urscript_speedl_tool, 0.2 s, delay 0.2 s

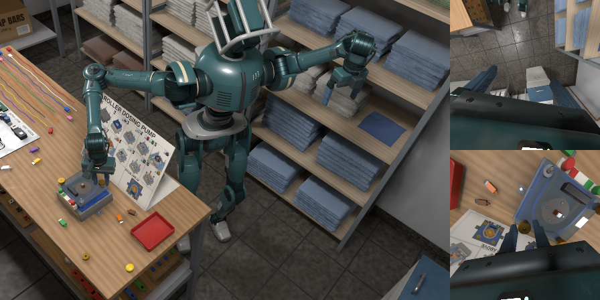R -317 1229 947, 0 100 -2, -100 0 -2, 32. L 498 816 1064, 0 100 0, 91 0 41, 110. Base. Camera 2206, 9 72 69, 99 -12 0

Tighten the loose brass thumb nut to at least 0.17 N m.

speedl(in_tool([-0.001, 0.000, 0.002, -0.01, 0.01, -2.19]), a=5) # right
rq_move(181) # right
speedl(in_tool([0.000, 0.000, 0.000, 0.00, 0.00, 0.00]), a=5) # left
rq_move(0) # left
set_base([0.000, 0.000, 0.00])
